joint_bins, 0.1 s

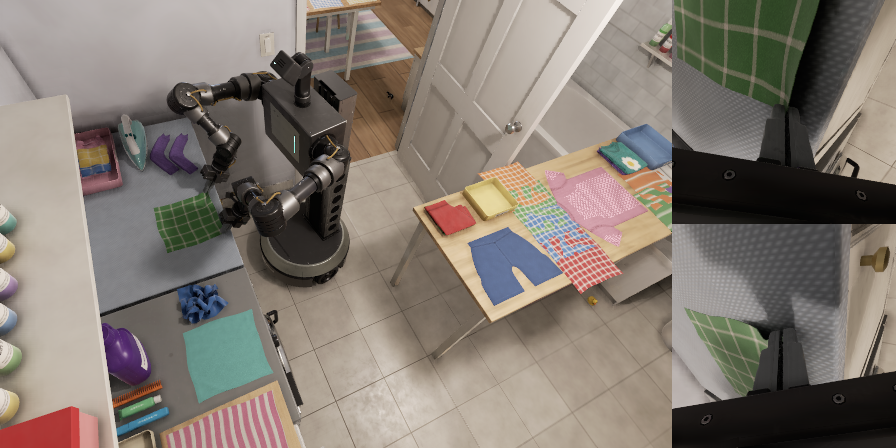R joints 108 -1 -129 131 -72 -39 139, 479 -111 862, 59 0 -81, -80 12 -58, 2. L joints 97 22 -114 126 -64 -43 89, 514 120 863, 56 -17 -81, -80 12 -58, 2. Torso joints 677. Base. Camera 758 1024 2238, -40 -40 -83, -80 59 9

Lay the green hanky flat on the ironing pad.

127 128 128 128 128 127 128 27 127 128 128 128 128 128 128 27 128 128 128 128
